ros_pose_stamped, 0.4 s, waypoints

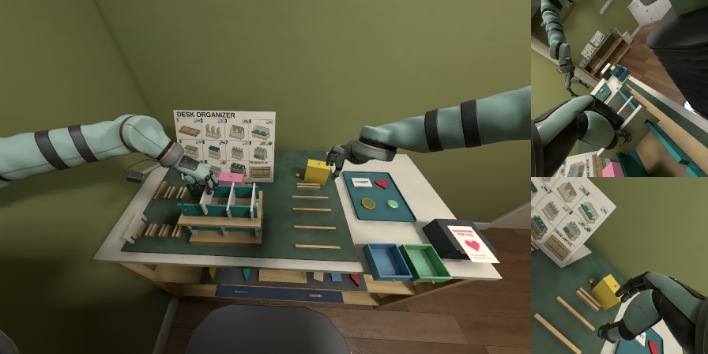R 527 -192 1020, 0 9 -100, 100 0 0, 50, tips 13 8 105, 18 70 106, 3 70 106. L 418 180 1033, 3 -4 -100, 4 100 -3, 1, tips 12 -33 105, 17 -46 105, 3 -46 105. Base. Camera 117 4 1419, 68 3 -73, 4 -100 0
right_pose: {position: {x: 0.5273, y: -0.1920, z: 1.0204}, orientation: {x: -0.707, y: -0.706, z: -0.030, w: 0.031}}
right_gripper: {position: 0.0499}
right_thumb: {thumb_x: 0.0125, thumb_y: 0.0078, thumb_z: 0.1048}
right_index: {index_x: 0.0175, index_y: 0.0702, index_z: 0.1058}
right_middle: {middle_x: 0.0032, middle_y: 0.0704, middle_z: 0.1055}
left_pose: {position: {x: 0.4175, y: 0.1798, z: 1.0333}, orientation: {x: 0.022, y: 1.000, z: -0.018, w: 0.014}}
left_gripper: {position: 0.0009}
left_thumb: {thumb_x: 0.0122, thumb_y: -0.0328, thumb_z: 0.1047}
left_index: {index_x: 0.0168, index_y: -0.0463, index_z: 0.1050}
left_middle: {middle_x: 0.0030, middle_y: -0.0462, middle_z: 0.1052}
base: {forward: 0.0000, left: 0.0000, turn_left: 0.000}

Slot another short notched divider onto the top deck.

right_pose: {position: {x: 0.5274, y: -0.1922, z: 1.0203}, orientation: {x: -0.707, y: -0.706, z: -0.030, w: 0.031}}
right_thumb: {thumb_x: 0.0127, thumb_y: 0.0075, thumb_z: 0.1048}
right_index: {index_x: 0.0175, index_y: 0.0704, index_z: 0.1058}
right_middle: {middle_x: 0.0033, middle_y: 0.0706, middle_z: 0.1056}
left_pose: {position: {x: 0.4188, y: 0.1796, z: 1.0314}, orientation: {x: 0.022, y: 1.000, z: -0.018, w: 0.014}}
left_gripper: {position: 0.0000}
left_thumb: {thumb_x: 0.0132, thumb_y: -0.0476, thumb_z: 0.0992}
left_index: {index_x: 0.0166, index_y: -0.0372, index_z: 0.1012}
left_middle: {middle_x: 0.0035, middle_y: -0.0410, middle_z: 0.1027}
base: {forward: 0.0002, left: 0.0000, turn_left: 0.000}
